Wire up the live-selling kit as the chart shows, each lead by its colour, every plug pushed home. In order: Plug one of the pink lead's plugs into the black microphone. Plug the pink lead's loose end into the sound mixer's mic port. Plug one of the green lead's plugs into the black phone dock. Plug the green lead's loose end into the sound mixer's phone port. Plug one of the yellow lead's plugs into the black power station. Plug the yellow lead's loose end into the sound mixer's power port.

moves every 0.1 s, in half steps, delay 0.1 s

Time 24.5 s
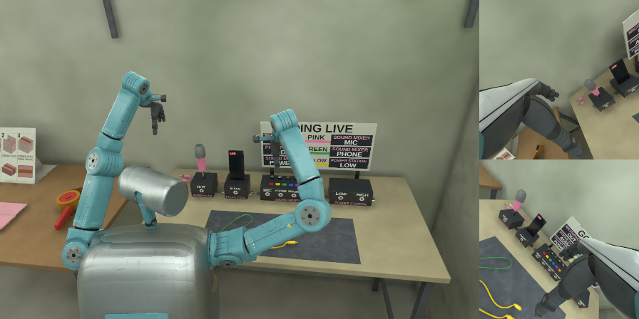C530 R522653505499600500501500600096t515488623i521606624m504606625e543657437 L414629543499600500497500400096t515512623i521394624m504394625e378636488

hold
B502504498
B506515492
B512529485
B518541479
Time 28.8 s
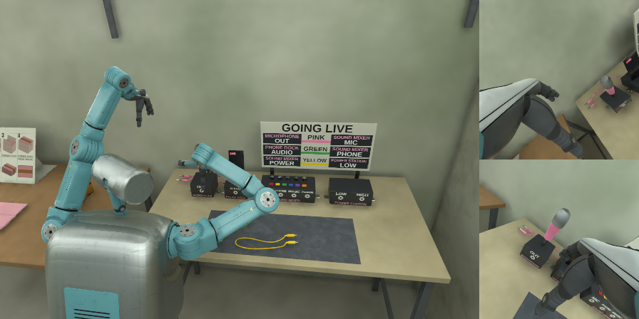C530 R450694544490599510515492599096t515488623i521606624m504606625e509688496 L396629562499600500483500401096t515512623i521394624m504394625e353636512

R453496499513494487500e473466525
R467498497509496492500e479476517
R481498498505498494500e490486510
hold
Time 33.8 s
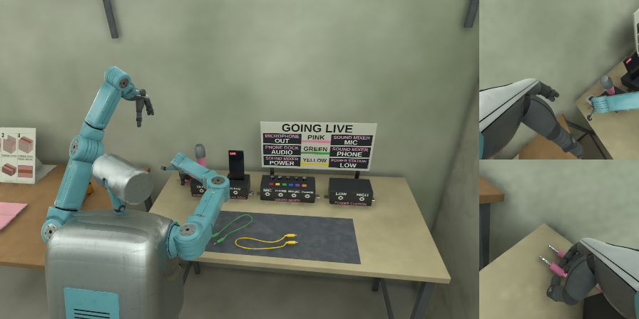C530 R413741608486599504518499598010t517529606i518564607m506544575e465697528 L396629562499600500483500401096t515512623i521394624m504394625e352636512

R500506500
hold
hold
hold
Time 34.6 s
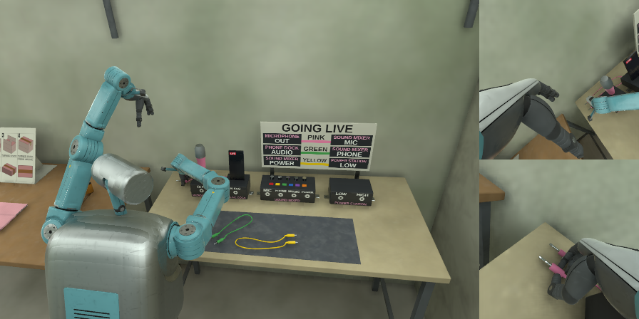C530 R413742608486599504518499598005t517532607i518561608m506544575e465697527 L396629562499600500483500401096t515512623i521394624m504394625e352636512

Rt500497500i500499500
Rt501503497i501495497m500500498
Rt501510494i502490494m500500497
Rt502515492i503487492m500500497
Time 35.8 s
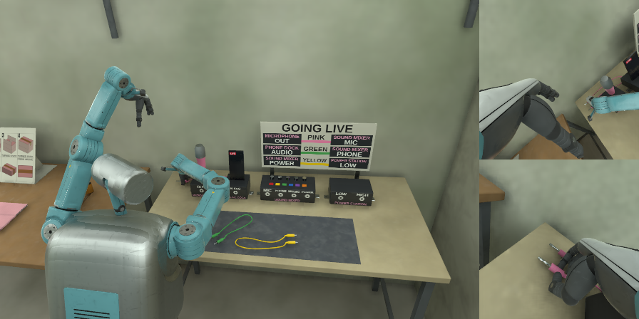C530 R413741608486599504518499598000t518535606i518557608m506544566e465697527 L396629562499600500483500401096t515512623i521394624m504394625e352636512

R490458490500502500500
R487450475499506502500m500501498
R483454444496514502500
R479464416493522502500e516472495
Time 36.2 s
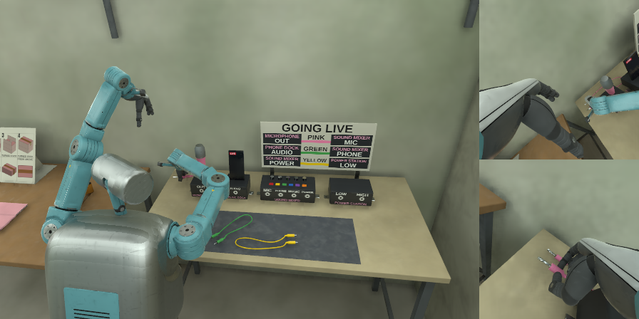C530 R411733604485599504521500598001t518535606i518557608m506544564e465694527 L396629562499600500483500401096t515512623i521394624m504394625e352636512

R477472402493526502500e515472494
R478474397492526504500e508476496
R489476399488530506500e512482494
R504480402484536511500e518490493
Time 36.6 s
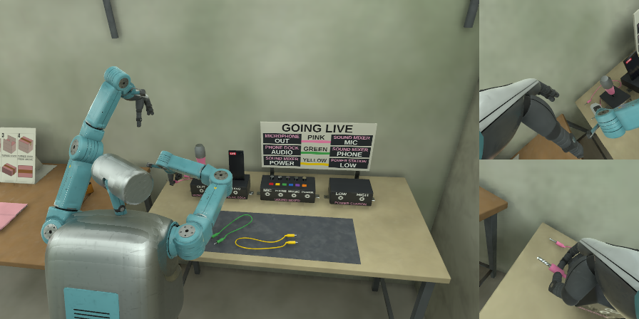C530 R406726583483599502538505592001t518535606i518557608m506545563e469689526 L396629562499600500483500401096t515512623i521394624m504394625e353636512

R522488411475550526500e531496489
R540494422467562540500e553492477
R553500427462568546500e572488465
R559502429462570546500e584502456
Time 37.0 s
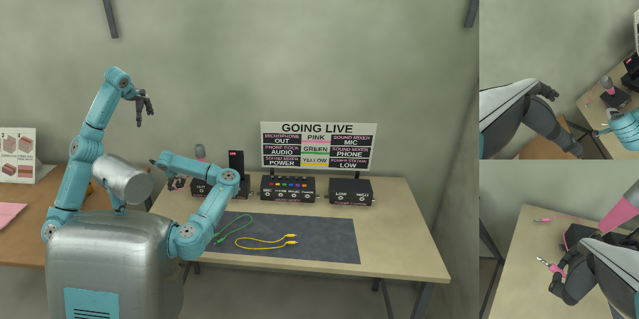C530 R411724565462592495565531569001t518535606i518557608m506545563e476687523 L396629562499600500483500401096t515512623i521394624m504394625e353636512

R561506431461570548500e586526450
R560510438464568548500e587540443
R560516455470564545500e585542432
R557524471481560541500t501515492i503485491
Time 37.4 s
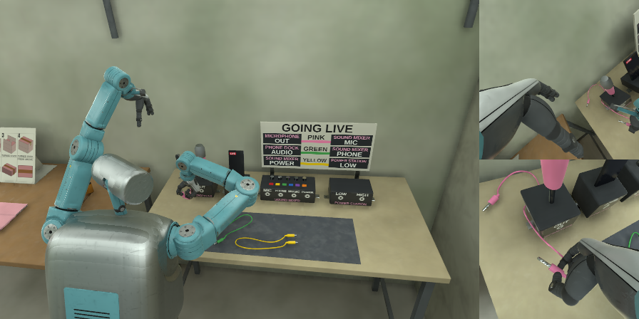C530 R422725552432573501571566522001t518535606i518557608m506545563e494691513 L396629562499600500483500401096t515512623i521394624m504394625e353636512

R551526489490552536500
R543528500497542528500
R531522506500530520500
R520516503499518512500
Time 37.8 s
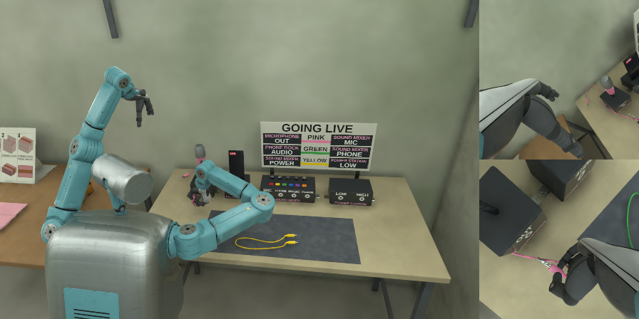C530 R431729551420556524556583495001t517535606i519557608m506545563e507698498 L396629562499600500483500401096t515512623i521394624m504394625e352636513

R509506502498508506500
hold
R500500500
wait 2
R503504512500504500500
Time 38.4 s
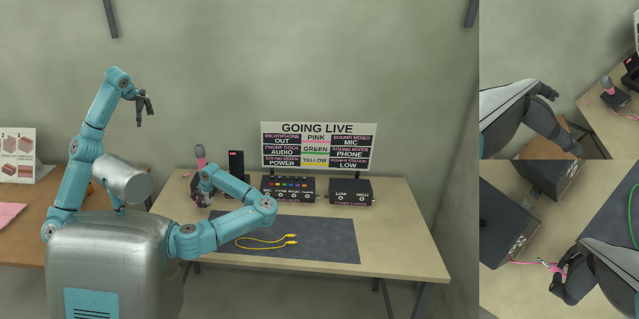C530 R433730551420553528552585491001t517535606i519557608m506545563e510700494 L396629562499600500483500401096t515512623i521394624m504394625e352636513

R506508525497508500500
R507510530494510501500
R507510530494508501500
R505506526
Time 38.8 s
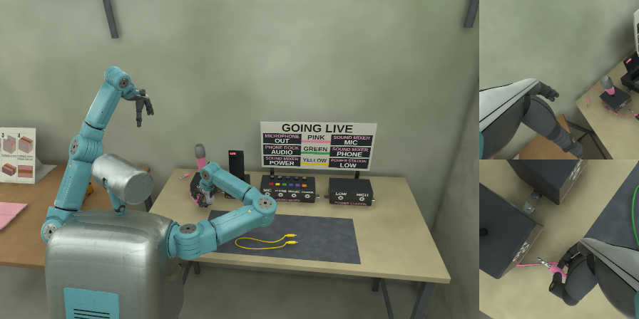C530 R434732555421553530552585487001t517535606i519557608m506545563e509701496 L396629562499600500483500401096t515512623i521394624m504394625e352636513

R504504521
R503502515500502500500
R503500512
R501500511
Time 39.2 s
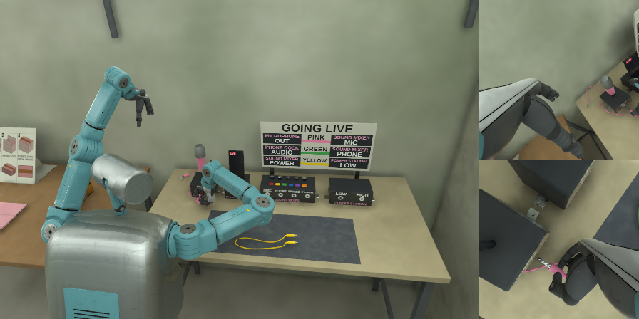C530 R435733560421553531551585485001t517535606i519557608m506545563e507701498 L396629562499600500483500401096t515512623i521394624m504394625e352636513

R501500511
R503500510
R501498508
R501498506
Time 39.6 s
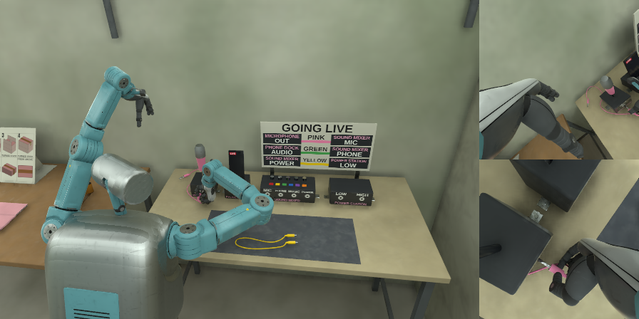C530 R435733562421553532551585485001t517535606i519557608m506545563e506702499 L396629562499600500483500401096t515512623i521394624m504394625e352636513

hold
hold
hold
R499498504
R498496509
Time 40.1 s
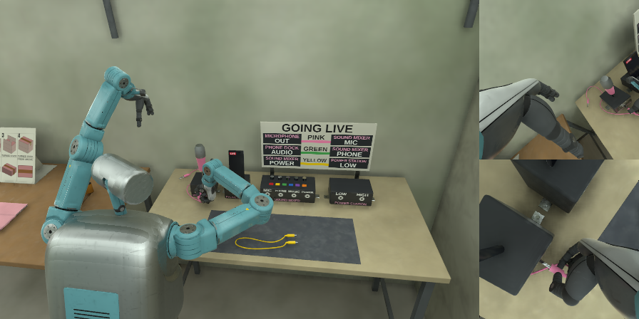C530 R435732563421553532551585485001t517535606i519557608m506545563e506701500 L396629562499600500483500401096t515512623i521394624m504394625e352636513

R499496512
R499498512
R500498513
R502498514
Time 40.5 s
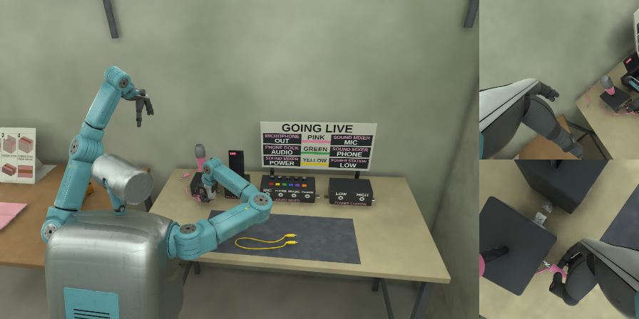C530 R435732564421553531551585485000t517536606i519558608m506545563e505701501 L396629561499600500483500401096t515512623i521394624m504394625e352636513

R502498517
R502498517
R501498516
R501498518
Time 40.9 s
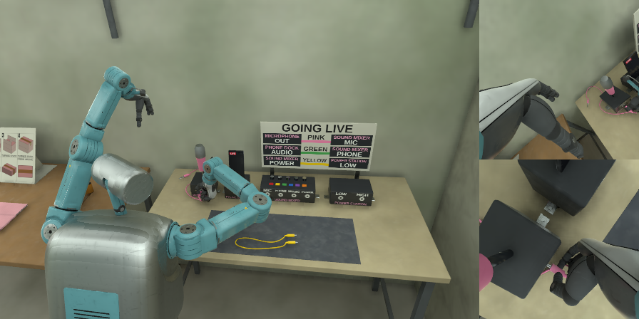C530 R436732566421553531551585484000t516536605i519558608m506545563e504701502 L396629561499600500483500401096t515512623i521394624m504394625e352636513

R503498520
R503498520
R501498518
R501498518
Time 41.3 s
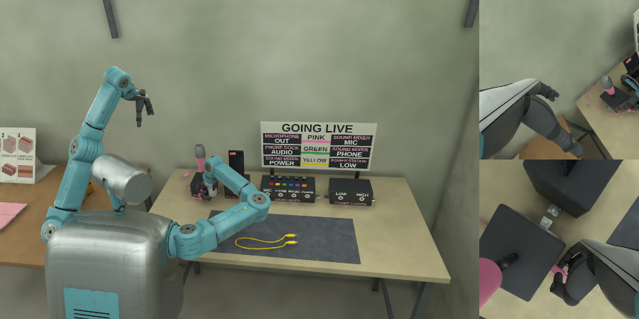C530 R436732569421553531551585484000t516536605i519558608m506545563e503701503 L396629561499600500483500401096t515512623i521394624m504394625e352636513

R501498518
R501498521
Rt506514493
Rt506514493
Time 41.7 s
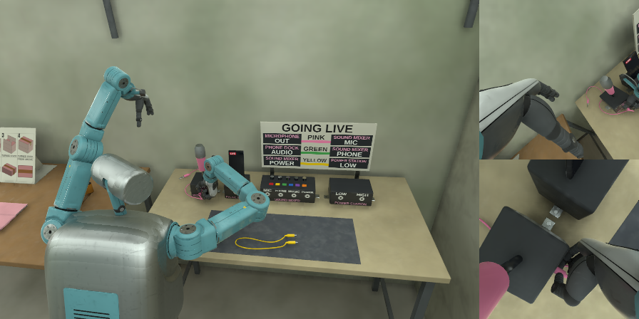C530 R436732570421553531551585484000t514536605i519558608m506545563e502702504 L396628561499600500483500401096t515512623i521394624m504394625e352636512

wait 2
R500498513t504509495i502489494
R500498510t501502499i500497499
R500498507t500499500i499500500
R500496503t500498500i499501500
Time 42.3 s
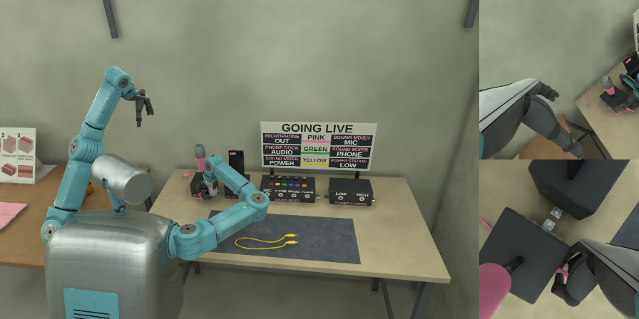C530 R436732571422553532551585484001t514536605i519558608m506545563e502702504 L396628561499600500483500401096t515512623i521394624m504394625e352636513

R510490493t500498500i500501499
R523480483501496498500t500497501i500502499
R525464471503482490500t501493501i500507499m500499503e514472485
R511452463504466478500t502493501i499508500m500500506
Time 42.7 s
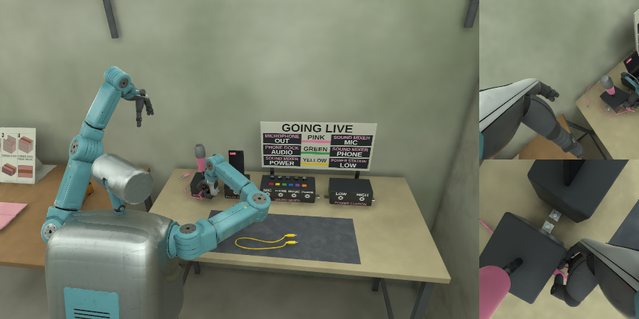C530 R439730569421553531551585486004t514533605i518561608m506545563e504701502 L396629562499600500483500401096t515512623i521394624m504394625e352636513

R480446460508446460500i499505500m500500506
R452444458510430447500t502498500m500500506
R433450469513420444500t502499500m500499505e433420557
R427458484514418445500m500499504e425402549
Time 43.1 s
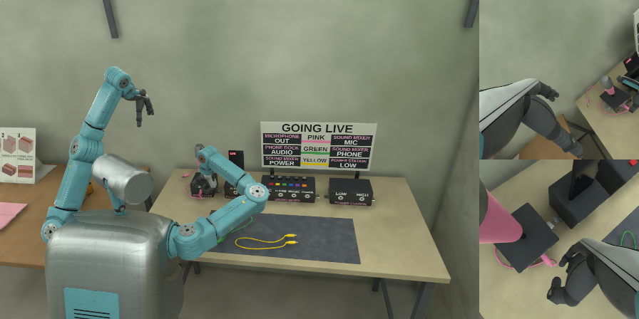C530 R436720560430571508572569512014t516527606i517568608m506544570e500691506 L396629562499600500483500401096t515512623i521394624m504394625e352636513

R426472509517416448500m500500503e419416544
R421486528521416453500e409448546
R416496544523414457500e410468542
R416500551524414458500
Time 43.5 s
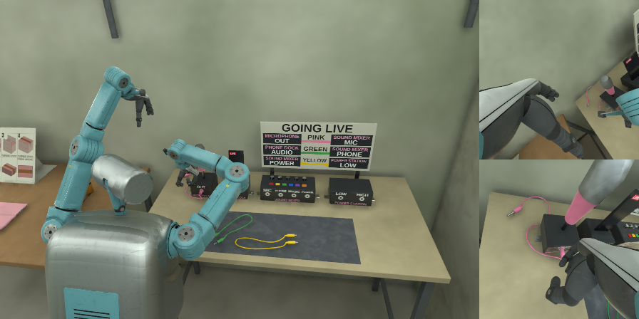C530 R422715560465593486569536563014t517526606i517568608m506544574e483675516 L396629561499600500483500401096t515512623i521394624m504394625e353636512

R420504555524414458500
R431508558524414458500
R447512573520422460500
R466518587516434462500
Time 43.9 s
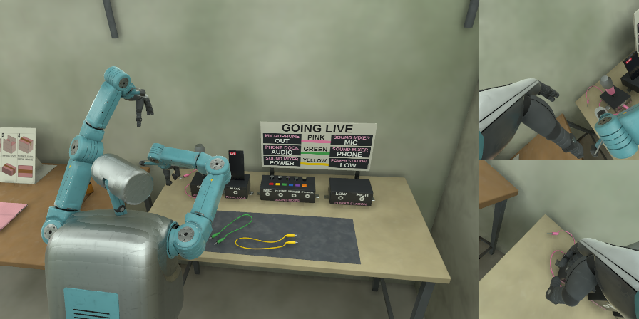C530 R409715570500599489530510595015t517526606i517568608m506544574e466672523 L396629561499600500483500401096t515512623i521394624m504394625e353636512

R490526598514444465500
R509530603513452467500
R519530607511454469500
R521532607510456470500
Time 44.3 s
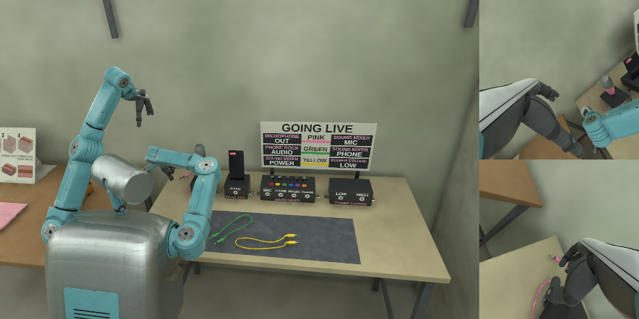C530 R405719592532594509481497598015t517526606i517568608m506544574e457675526 L396629562499600500483500401096t515512623i521394624m504394625e353636512

R523534605511454469500
R525538599513456470500e474536511
R528540582510470480500e478534509
R528538562e481542508
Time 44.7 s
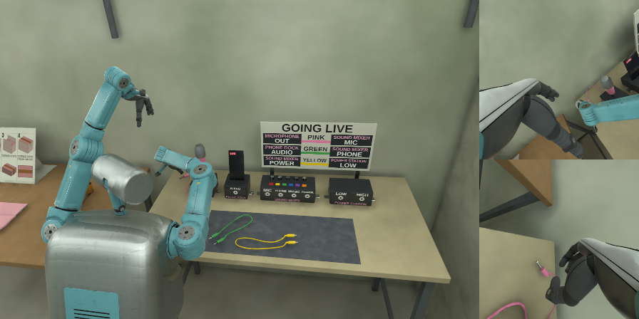C530 R410725614547584527451499587015t517526606i517568608m506544574e451682529 L396629562499600500483500401096t515512623i521394624m504394625e353636512

R528538546e485548506
R526536535e489544504
R520528523500500500500
R513518513
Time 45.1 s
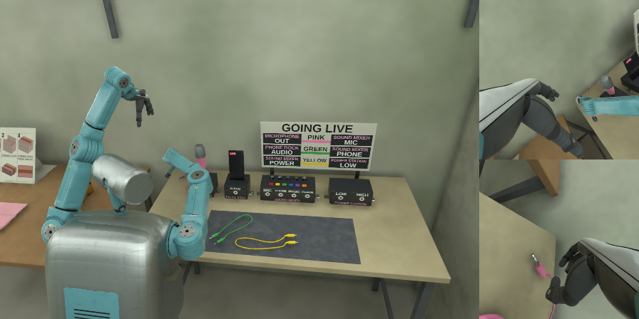C530 R415732625548582532446499584015t517526606i517568608m506544574e447691530 L396629562499600500483500401096t515512623i521394624m504394625e353636512

R505508506
hold
hold
hold
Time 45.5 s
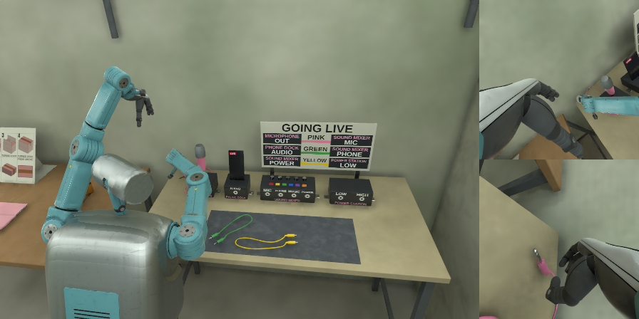C530 R417735627549582532446500584015t517526606i517568608m506544574e446693530 L396629562499600500483500401096t515512623i521394624m504394625e353636512

hold
R499508489500498503500
R494516478498496506500
R493518480497494508500
R490514487
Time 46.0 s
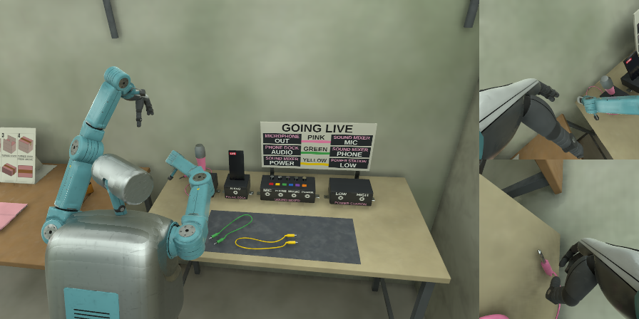C530 R417736625547582532445499584015t517526606i517568608m506544574e449693530 L396629562499600500483500401096t515512623i521394624m504394625e353636512

R492514494498498503500
R497514498
R500514500
R500510500
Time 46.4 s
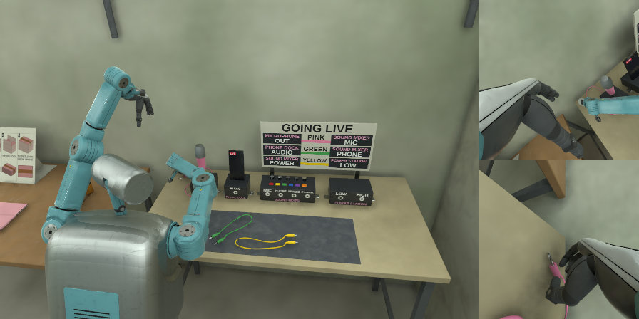C530 R415739623544584532443499582015t517526606i517568608m506544574e451695530 L396629562499600500483500401096t515512623i521394624m504394625e353636512

hold
hold
hold
Rt501505500i501495500
hold
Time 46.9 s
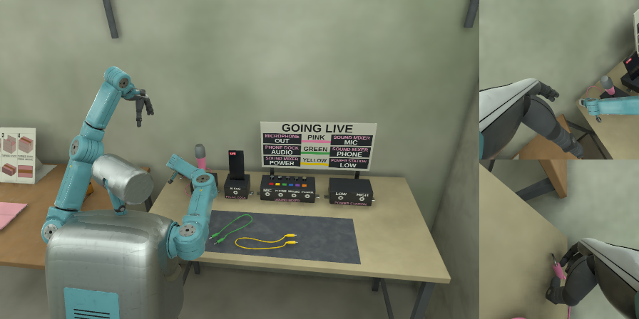C530 R415741623544584532443499582014t517526606i517567608m506544574e451695530 L396629562499600500483500401096t515512623i521394624m504394625e353636512

Ri500495500
Rt500502500i500495500
Ri501495500
Rt500502500i501495500
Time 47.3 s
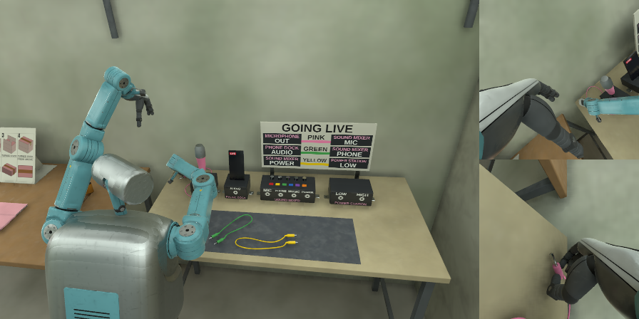C530 R415741623544584532443499582006t518531606i518561608m506544574e451695530 L396629562499600500483500401096t515512623i521394624m504394625e353636512

Rt500503500i501495500
Ri500499500
Rt500504498i500495497m500500499
Rt501510494i502490493m500500497
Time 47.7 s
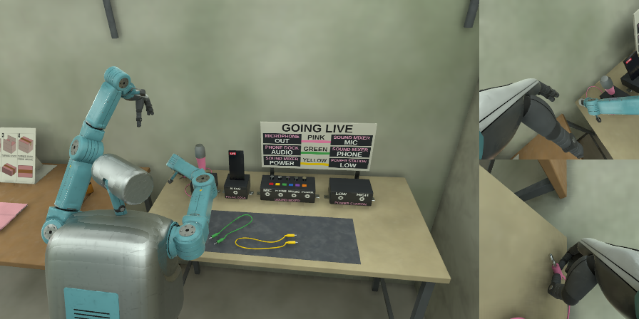C530 R415740623544584532443499582003t518533607i519558608m506544574e451695530 L396629561499600500483500401096t515512623i521394624m504394625e353636512

Rt502512493i503487492
Rt501507496i502491495m500500497
Rt500504498i501493497m500500497
Rm500500497
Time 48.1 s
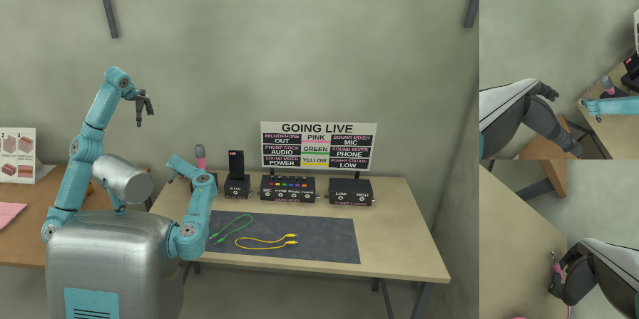C530 R415741623544584532443499582002t518534606i518558608m507544571e451695530 L396629562499600500483500401096t515512623i521394624m504394625e353636512

Ri501493496m500500497
Rm500500497
hold
Rm500500497
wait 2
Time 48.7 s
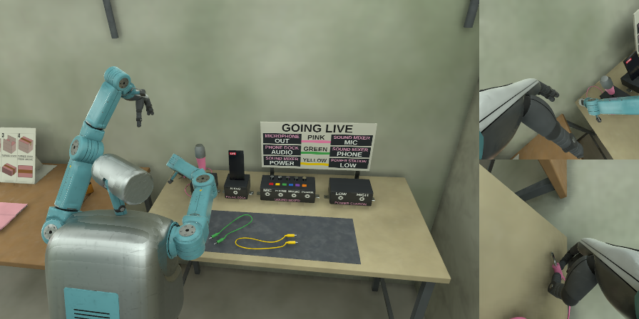C530 R415741623544584532443499582002t518534606i518558608m507544565e451695530 L396629562499600500483500401096t515512623i521394624m504394625e353636512

Rm500501498
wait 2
R497488498
R493476492
R488466476
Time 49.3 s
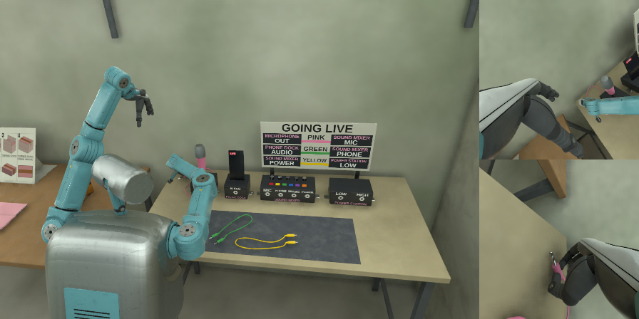C530 R414739622544584532443499582003t518534606i518558608m507545563e451695530 L396629562499600500483500401096t515512623i521394624m504394625e353636512

R481466455
R474474432
R471484413t500506497i502492495e543474490
R474492402t500508496i502490494e540476490
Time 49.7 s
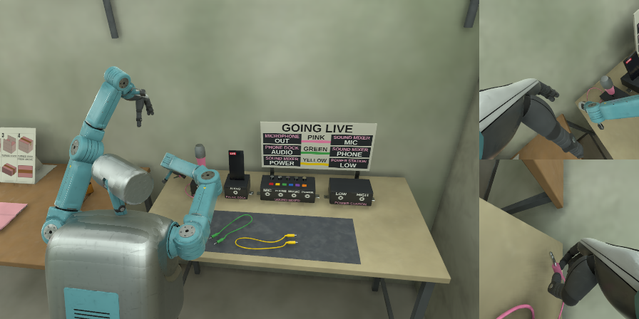C530 R410733611543584532443498582003t518534606i518558608m507545563e457691529 L396629562499600500483500401096t515512623i521394624m504394625e353636512

R481498400499504502500t500509495i502489493e534480491
R488504400497510500500t500511494i502488492
R494506400497514500500t500512493i503486491
R497510399498516499500t500513493
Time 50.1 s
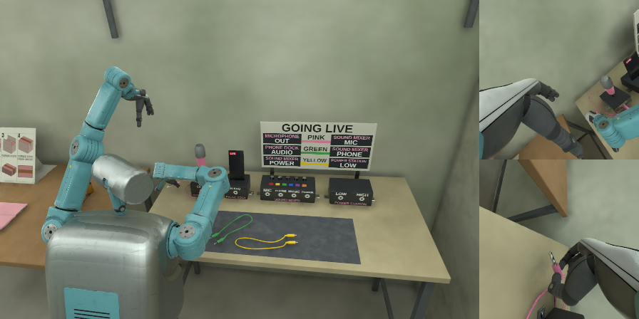C530 R406733591544584530446498584003t518534606i518558608m507545563e465686527 L396629562499600500483500401096t515512623i521394624m504394625e353636512

R500514404498516499500
R500518427497512500500e500500500
R500522454e497502500
R498526476
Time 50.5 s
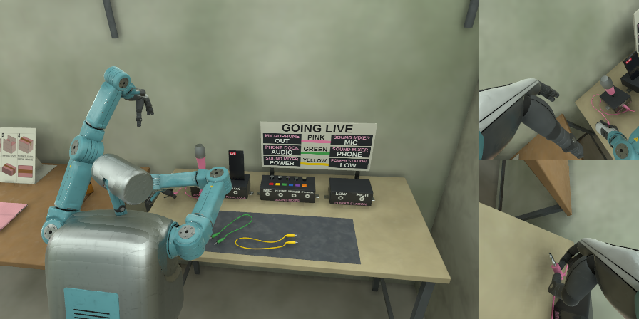C530 R406736573546585526454498589003t518534606i519558608m507545563e467686526 L396629562499600500483500401096t515512623i521394624m504394625e353636512

R498524486t501509495i502489493m500500499
R497518490t500505498i501493496
R498512496t500504498
hold
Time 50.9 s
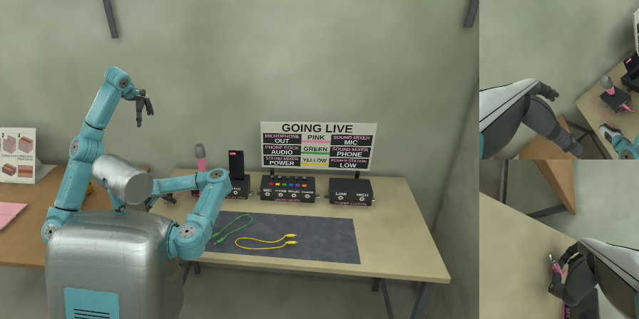C530 R406740570547585525454498589003t518534606i520558608m507545562e466688527 L396629562499600500483500401096t515512623i521394624m504394625e353636512

R500502500
hold
hold
Rt500502499i500496498
Rt499500500i500499500
